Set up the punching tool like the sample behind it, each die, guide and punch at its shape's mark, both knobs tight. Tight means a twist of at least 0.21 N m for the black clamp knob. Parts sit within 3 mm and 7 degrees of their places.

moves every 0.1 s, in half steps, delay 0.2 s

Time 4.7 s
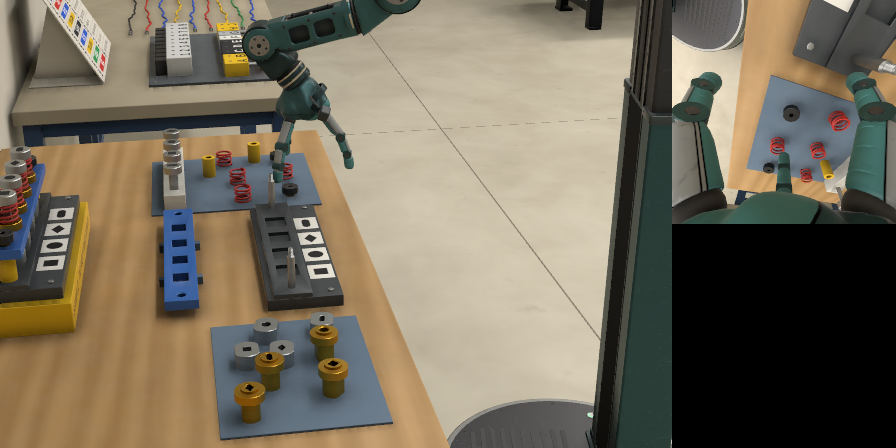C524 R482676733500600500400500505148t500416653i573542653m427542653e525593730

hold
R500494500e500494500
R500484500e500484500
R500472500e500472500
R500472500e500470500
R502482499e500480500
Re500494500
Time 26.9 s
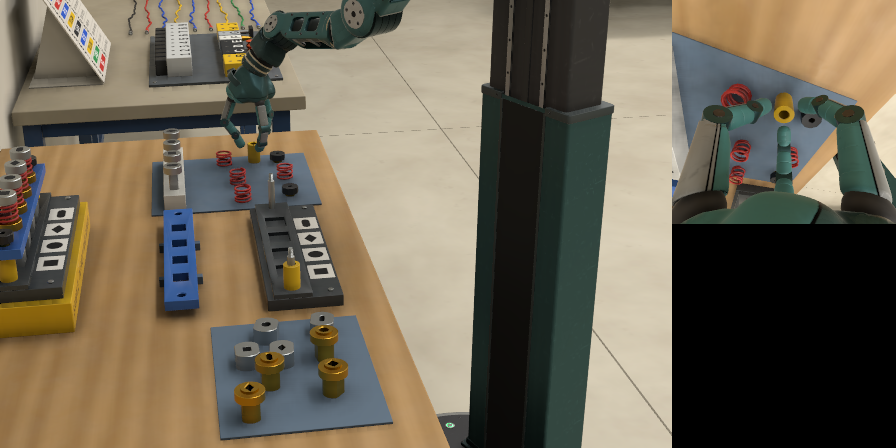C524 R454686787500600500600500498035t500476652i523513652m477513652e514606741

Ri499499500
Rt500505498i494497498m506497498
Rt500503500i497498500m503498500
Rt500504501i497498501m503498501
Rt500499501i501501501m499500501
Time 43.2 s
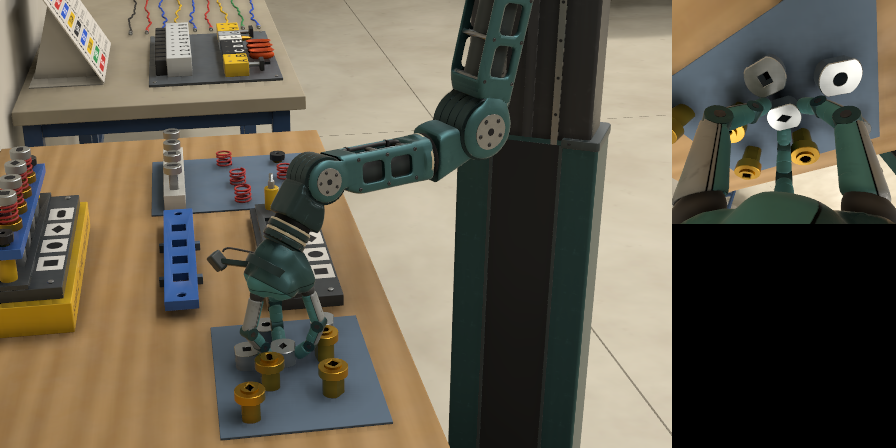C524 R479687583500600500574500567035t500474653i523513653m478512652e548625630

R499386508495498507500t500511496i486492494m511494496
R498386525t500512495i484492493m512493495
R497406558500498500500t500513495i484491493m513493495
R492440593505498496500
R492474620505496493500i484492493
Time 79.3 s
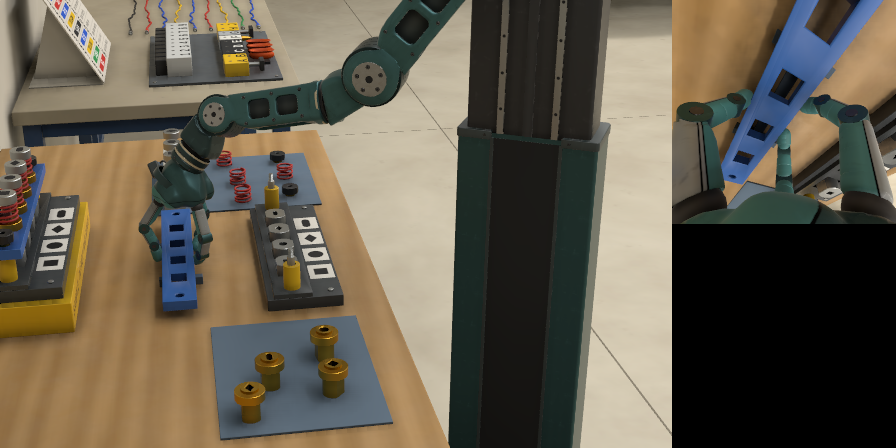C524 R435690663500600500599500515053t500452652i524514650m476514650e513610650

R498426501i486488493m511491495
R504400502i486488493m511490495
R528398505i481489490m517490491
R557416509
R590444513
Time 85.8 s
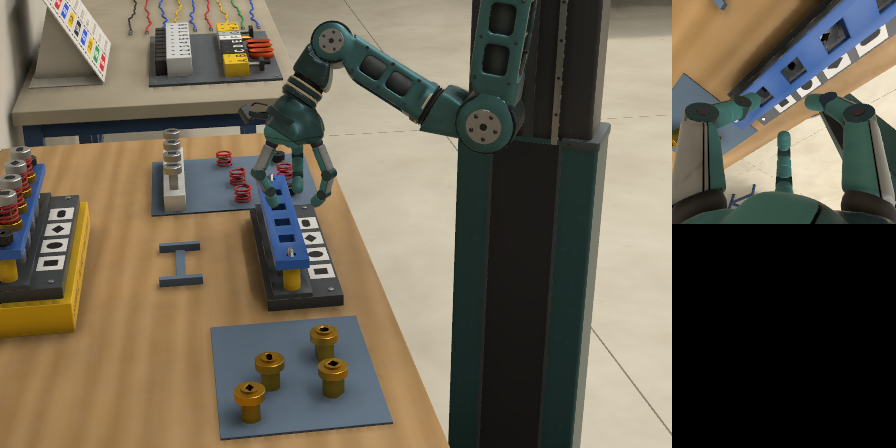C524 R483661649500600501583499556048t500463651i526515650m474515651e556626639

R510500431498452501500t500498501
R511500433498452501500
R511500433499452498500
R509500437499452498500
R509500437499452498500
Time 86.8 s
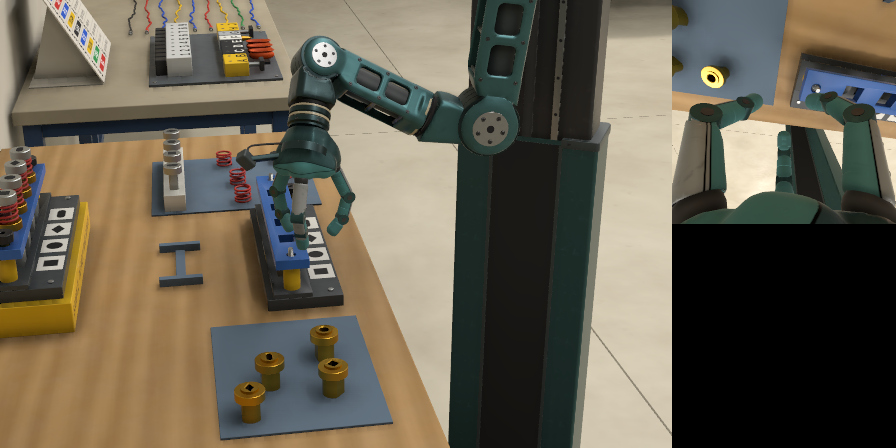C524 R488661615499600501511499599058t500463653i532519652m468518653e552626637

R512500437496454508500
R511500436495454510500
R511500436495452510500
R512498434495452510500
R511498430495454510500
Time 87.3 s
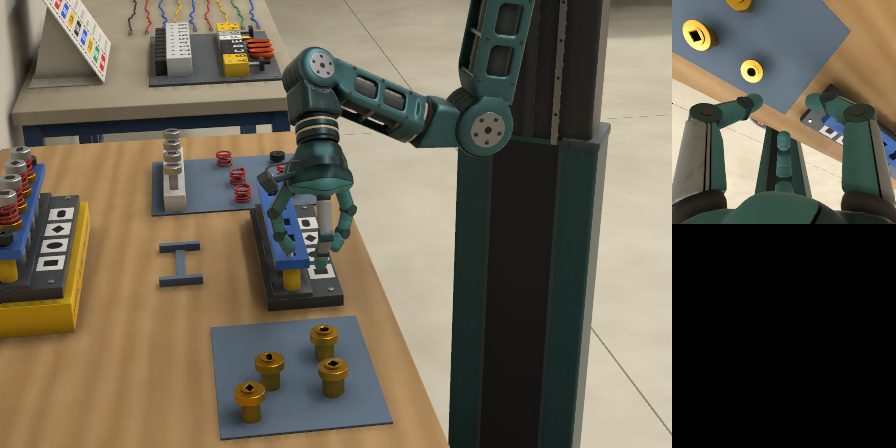C524 R491661598493600497470501595058t500463653i532519652m468518653e549625634

R512500427496454508500
R513502423500452506500
R514504417501452504500
R513512410503454500500
R514526412505458496500
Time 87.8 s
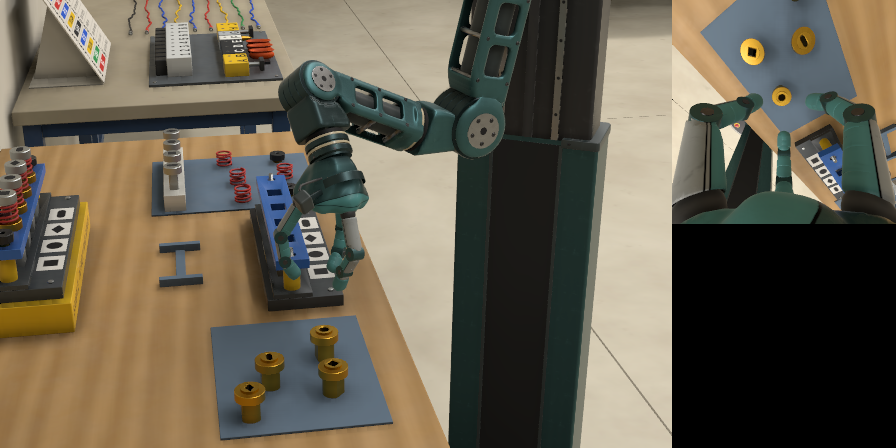C524 R494661580488599491433499574058t500463653i532519652m468518653e543623627

R508552433509472489500
R505574459514486486500
R501572483512496487500
R500554497509500492500
R500532503
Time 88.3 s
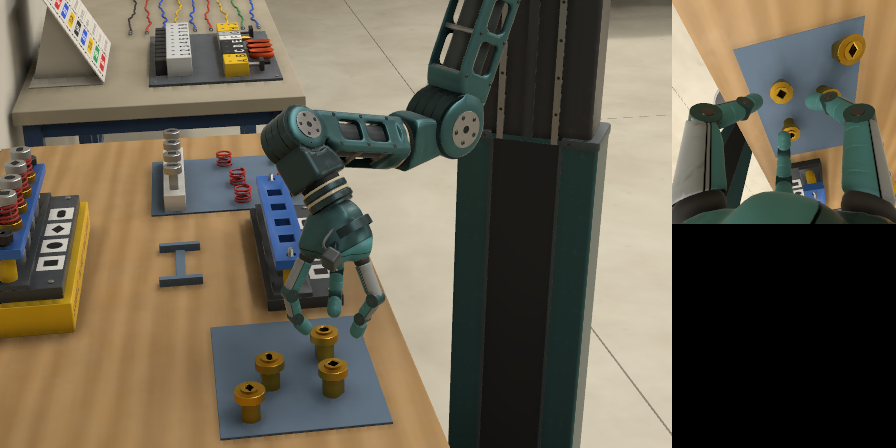C524 R497673563497600497416499554058t500463653i532519652m468518653e534618616

R500514500
R500504500
hold
hold
R500512500t500505500i496498500m505497500
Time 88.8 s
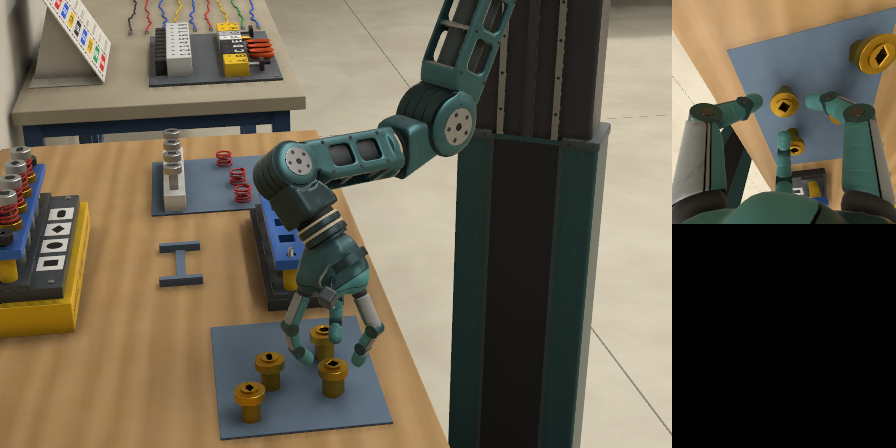C524 R497679563499600500416499555058t500463653i532519652m468518653e533618615

R499524498499500498500
R499530498t500505500i496498500
R500528500t500504500i496498500m503498500
R501518502t500503499i497498499m504498499
Rt500509497i489494496m512493496
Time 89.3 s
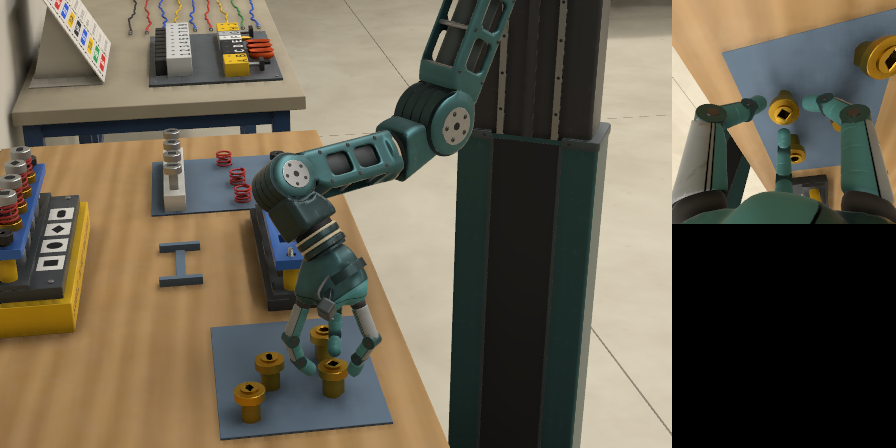C524 R497684563500600500416500555046t500469653i528516652m473515653e532617614

Rt500501500i499499500m501499500
R500500500t500504499i494497499m506497498
Rt500499501i501500501m500500501
Rt500503499i495497499m506497498
Rt500507497i490494496m511494495
Rt500509496i488493495m513493494
R500496500
R500474500t500508497
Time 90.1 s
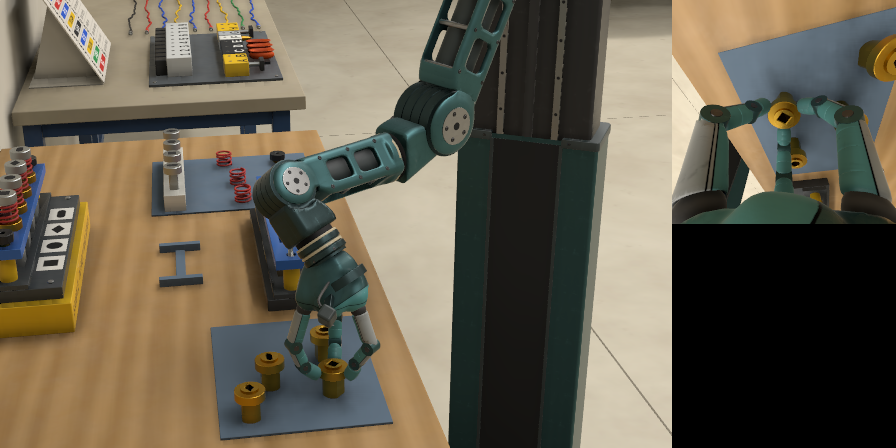C524 R497685563500600500416500555035t500474651i523513651m479512651e532617614

R500448500497500503500
R500416500489500509500
R503394503485502513500
R501390510488514510500
R497400521493528504500
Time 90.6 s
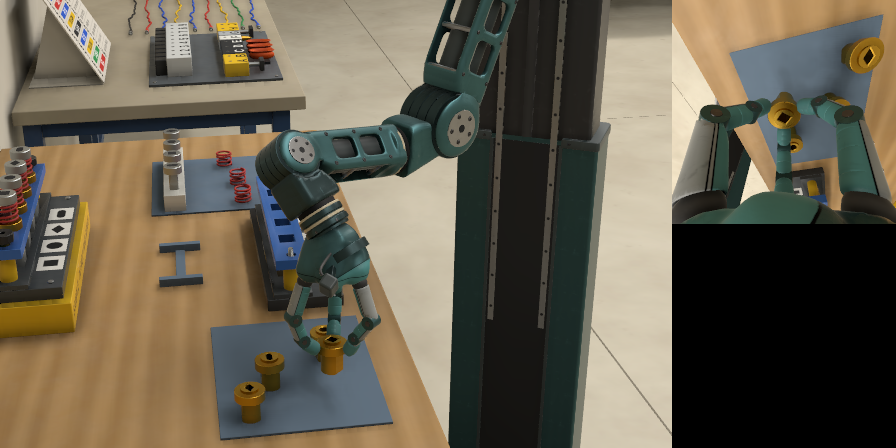C524 R497670563495600493417499555035t500474651i523513651m479512651e536620618

R490430540496540498500
R485458557499546496500
R486482564500550494500
R485488563500550494500
R488494560500548494500
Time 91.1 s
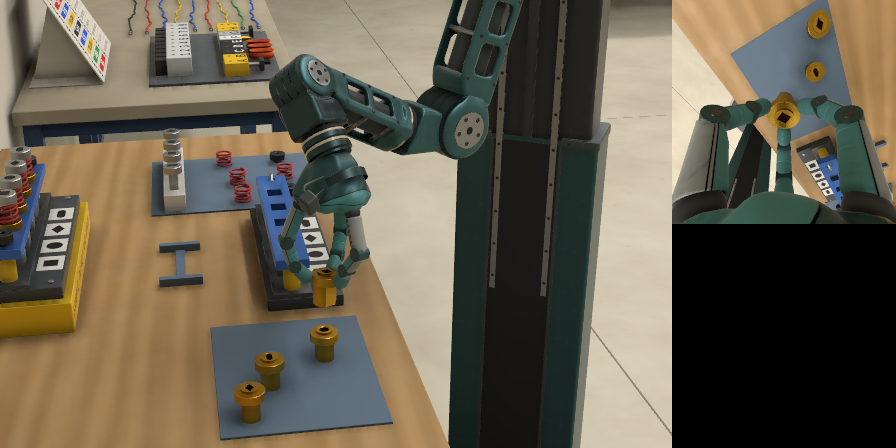C524 R494654573492599492440502580035t500474651i523513651m479512651e540622625

R488496557503548495500
R488500554505548493500
R484500553505548490500
R486500551505550490500
R487498553505550493500
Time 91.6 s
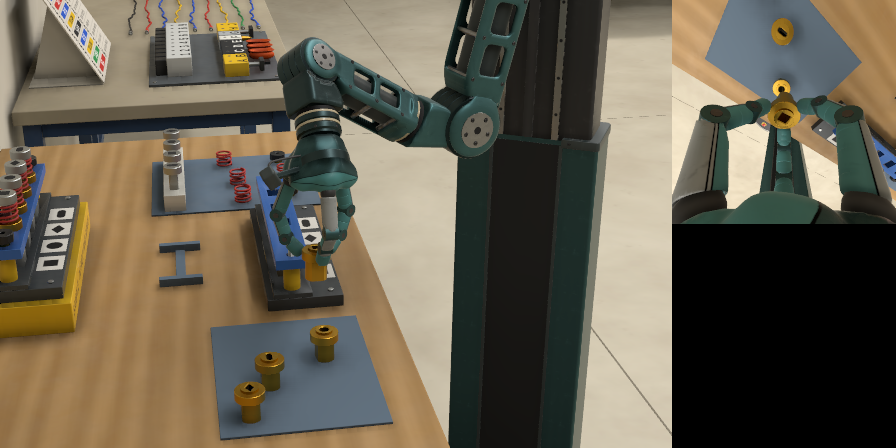C524 R491654588497600497479502598035t500474651i523513651m479512651e544624631

R489498552503548497500
R489498552502548499500
R489498552502550499500
R489498552502550499500
R489498552502548499500
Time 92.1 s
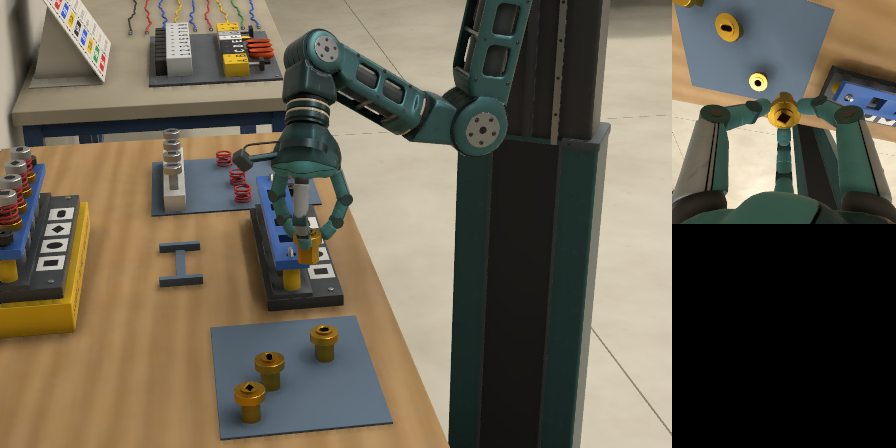C524 R488653602500600499523501597035t500474651i523513651m479512651e549625635

R489500552500548500500
R490500553501550502500
R488498554501550502500
R490498556501550502500i489493495m511493496
R488498557500548500500
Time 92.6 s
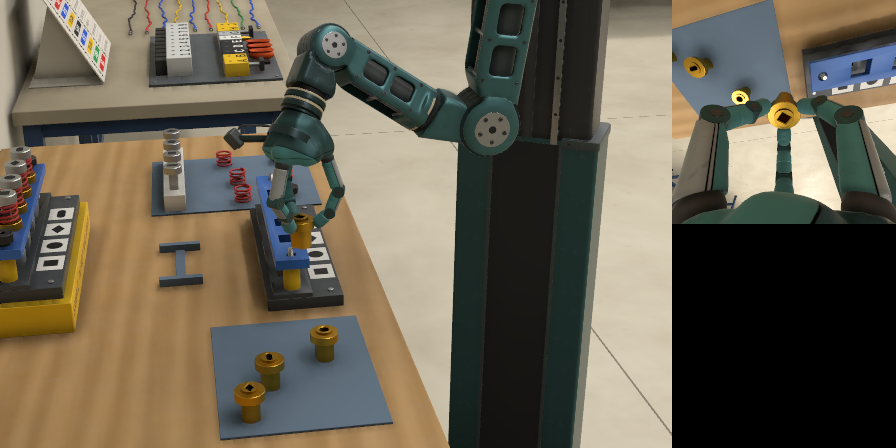C524 R485653615500600499562500578035t500474651i523513651m479512651e554626637

R487498559502548499500
R485500560503550500500
R485502565501550502500
R486506570501548502500
R486514573500544500500
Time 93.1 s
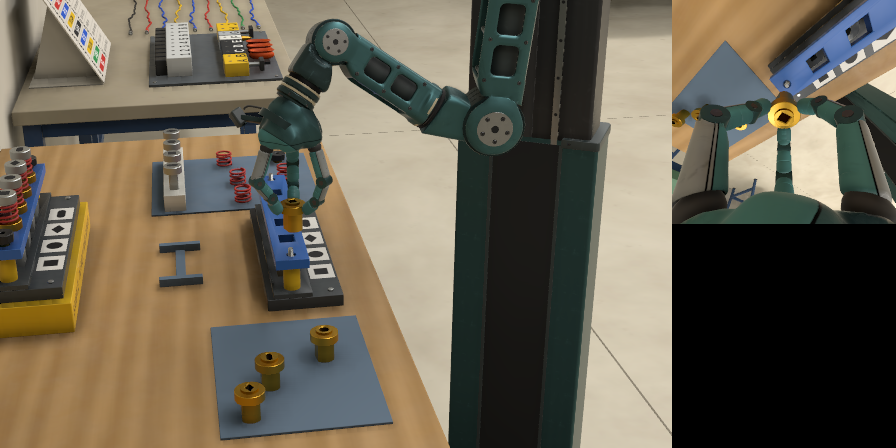C524 R481654630500600499590500544035t500474651i523513651m479512652e556626638

R485526568502538499500
R489536549503524500500
R495538525
R499530508
R500516500500500500500
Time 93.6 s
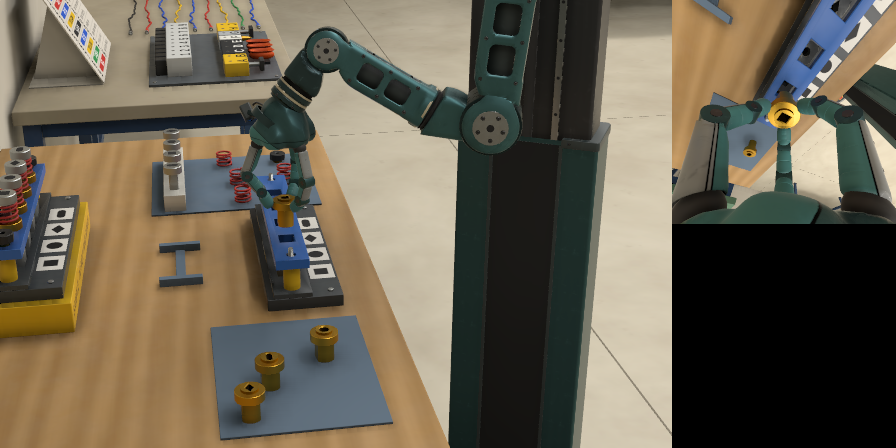C524 R478661645500600500598500518035t500474651i523513651m479512652e557626639

R502506499
R500502500
hold
hold
hold
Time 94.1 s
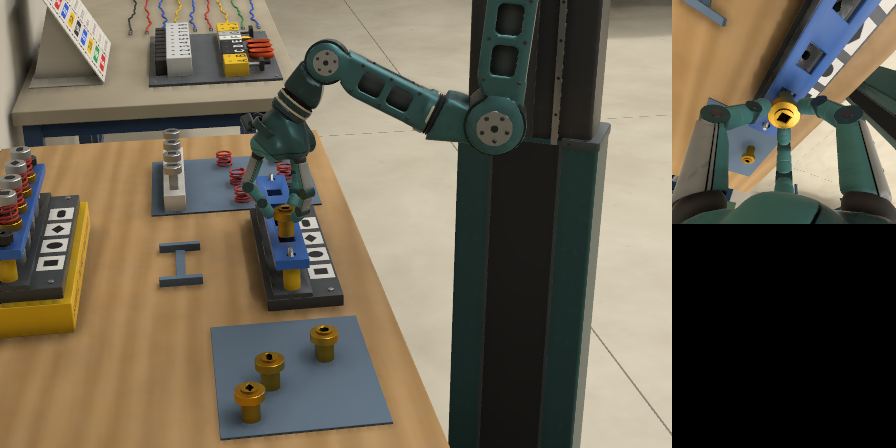C524 R478664645500600500598500518035t500474651i523513651m479512652e557626639

hold
R502500499t500507498i489492494m511493494
R502502499500498500500
R502506499
R500508500i489493495m510493495
R500510500
R500508500
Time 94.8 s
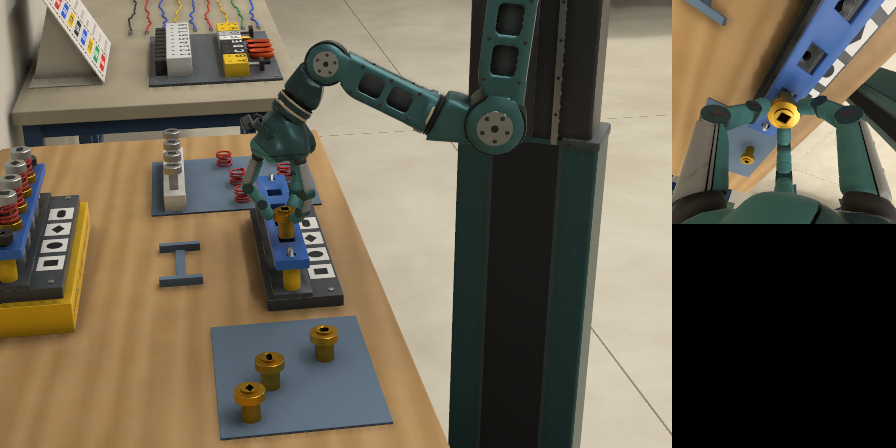C524 R478664645500600500598500519034t500474651i522513651m479512651e558626639

R500508500
R500510500i490493495m510493495
R502510499i490492495m510493495
R502510499i490492495m510492495
R500508500i490492495m510492495
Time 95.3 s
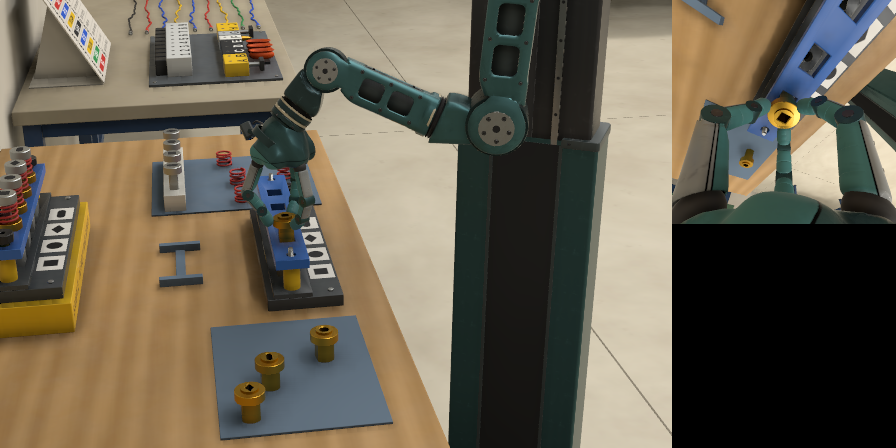C524 R478667645500600500598500519035t500474651i522513651m479512651e558626638

R500508500i490492495m510492495
R501510502i490492495m510492495
R500510500i490492495m510492495
R500510500i490492495m510492495
R500508500i490492495m510492495
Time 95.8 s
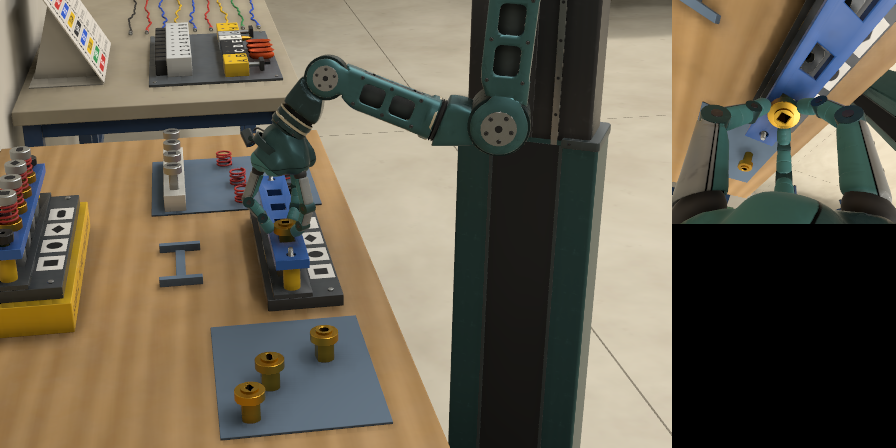C524 R478670645501600500598500519035t500474651i522513651m479512651e559626638

R500510500i490492495m510492495
R500508500i490492495m510492495
R500504500i490492495m510492495
Ri490492495m510492495
Ri490492495m510492495
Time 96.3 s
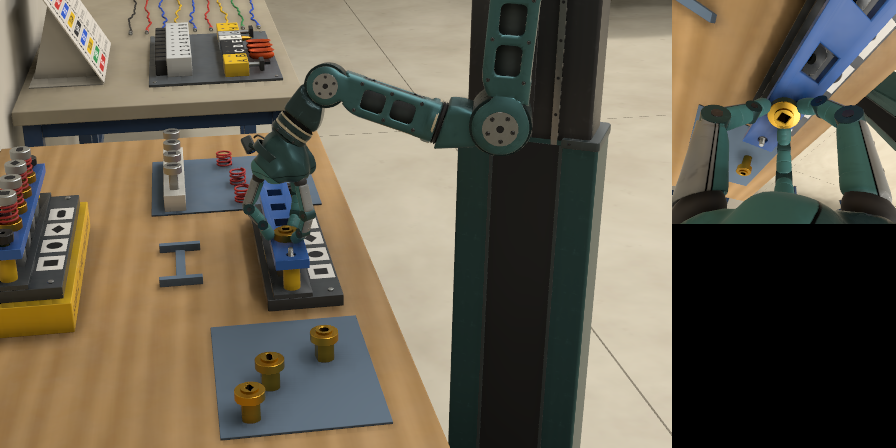C524 R478672645500600499598500519034t500474651i523513651m479512651e559626638

Ri490492495m510492495
R500504500502500499500t500506498i492494497m507494497
R500502500t500502499i497498499m503498499
Rt500499500i501500500m499500500
R500500500t500499500i501501500
R500496500t500498500i502501500m498501500
R500478500500498500500t500497500i502501500m498501500
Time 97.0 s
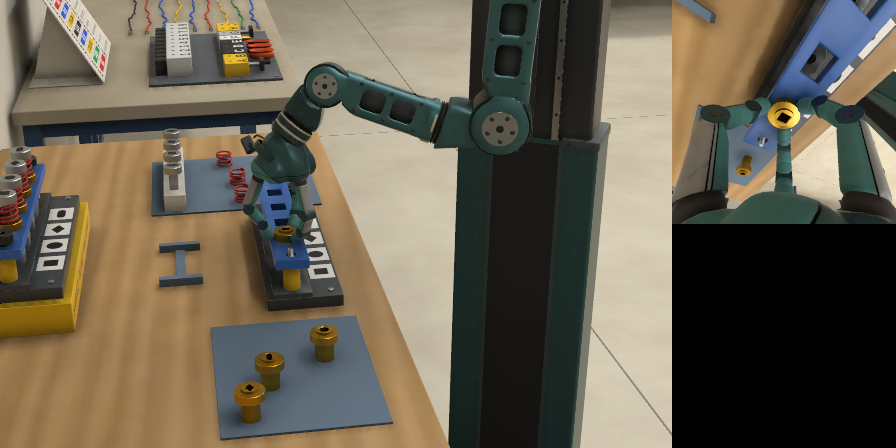C524 R478672645501600500598499519037t500472652i524514651m478513651e559626638

R502460493500494500500t500494500i505503500m494504500
R510452463500480500500t500493501i506503501m492505501
R520458431500466500500i505503501
R524472411500458500500t500497501i504502501
R523486410500454500500t500498500m498501500
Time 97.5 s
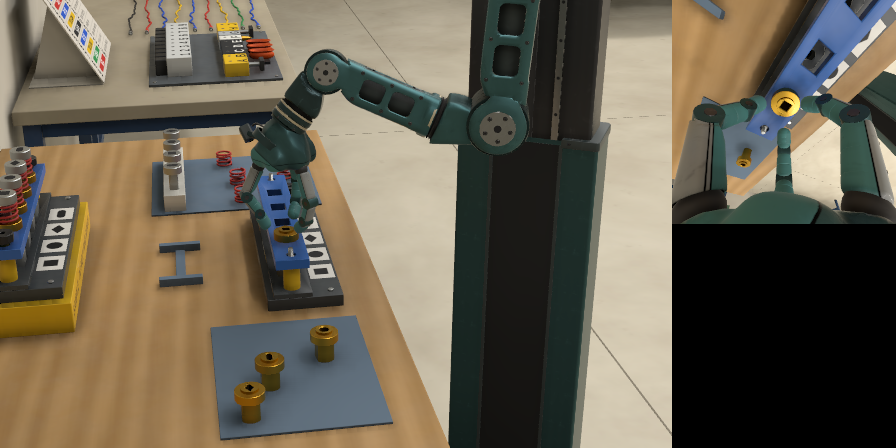C524 R479665640501600500596499528051t500465652i529517652m471517652e559626638

R523496412500452500500
R523500415499452498500
R522500418499452498500
R519500418499452498500
R521500417499452498500
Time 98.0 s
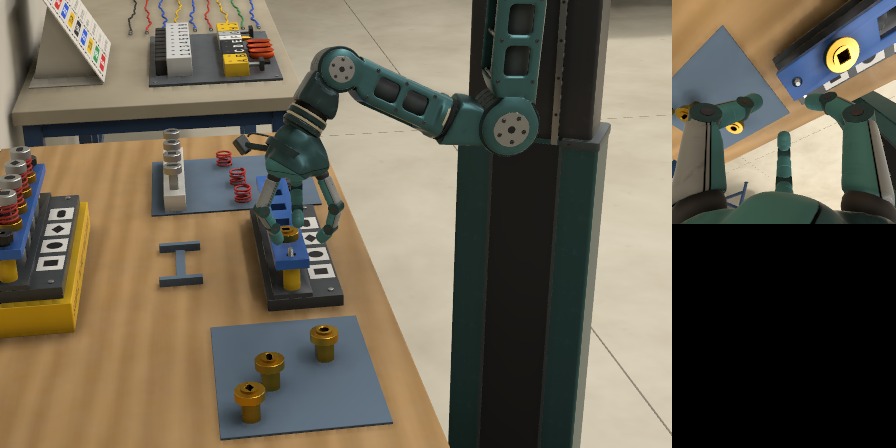C524 R485662618500600501577499564057t500463652i532518652m468518652e560626638

R523502412497452500500
R525508403497452500500
R526520401497456500500
R519548424499468498500
R512572453499484498500
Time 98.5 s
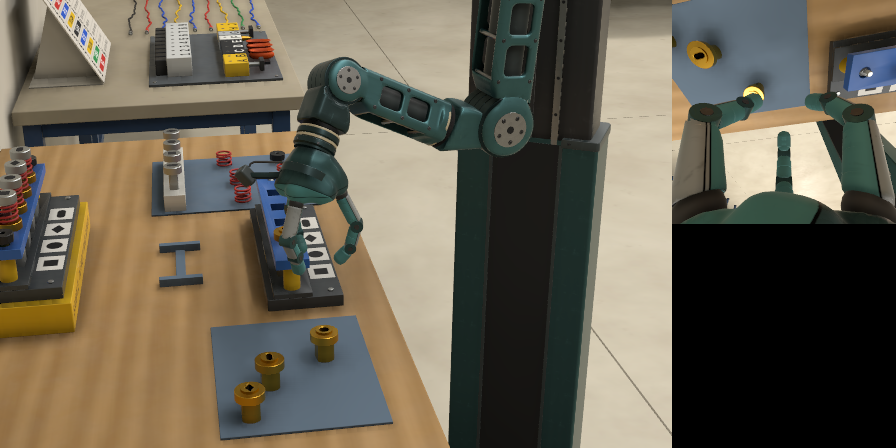C524 R490663598500600501547499588057t500463652i532518652m468518652e557626636

R506572479
R502556496498500501500
R500534503498500501500
R498516501
hold
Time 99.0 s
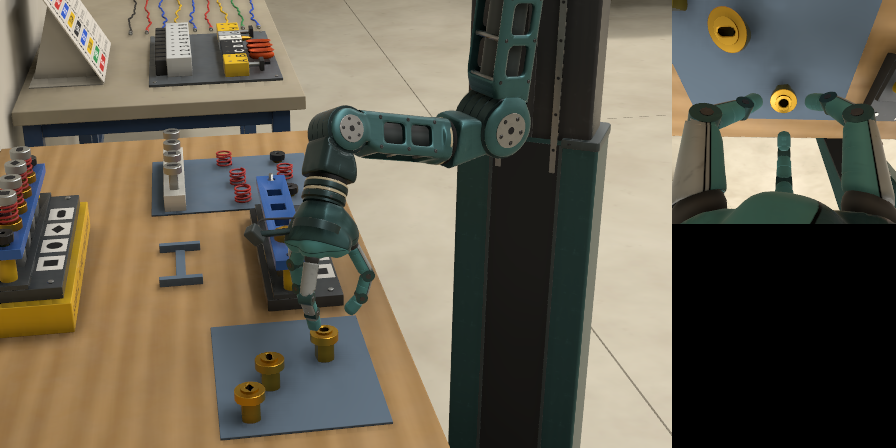C524 R493678586500600501533499594057t500463652i532518652m468518652e556626635

R500502500
hold
hold
R500510500498500501500t500503500i498499500m502499500
R499522498t500505500i496498500m504498500
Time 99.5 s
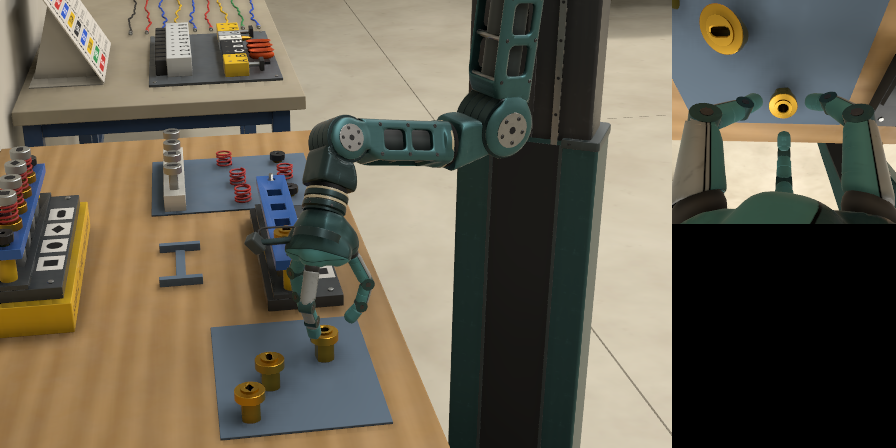C524 R493679586500600501533499594057t500463652i532518652m468518652e556626635

R499528498t500505500i496498500
R499526498t500505500i496498500m504498500
R500516500t500501500i499500500m501500500
Rt500504499i495497499m505497499
Rt500502500i498499500m501499500
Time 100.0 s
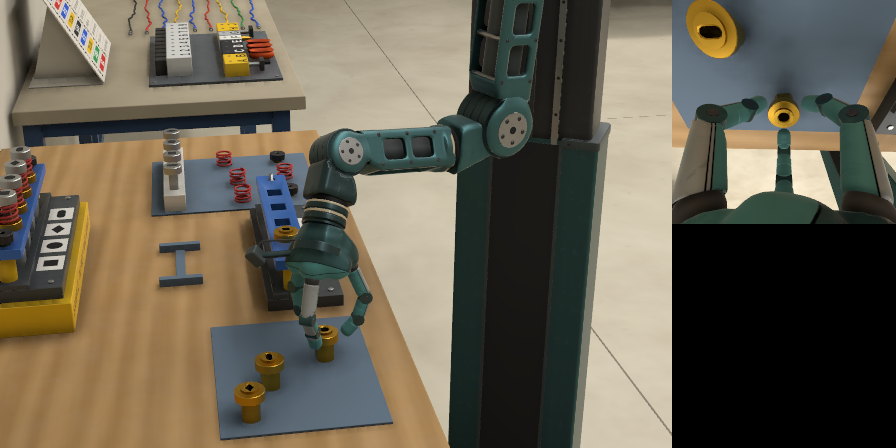C524 R493685586500600500533500594046t500469652i528516652m473516652e556626635

Rt500502499i497498499m503498499
Rt500501501i499500501m500500501
Rt500504501i497498501m503498501
Ri497498501
Rt500501500i495497500m504498500
Rt500502499i498499499m502499499
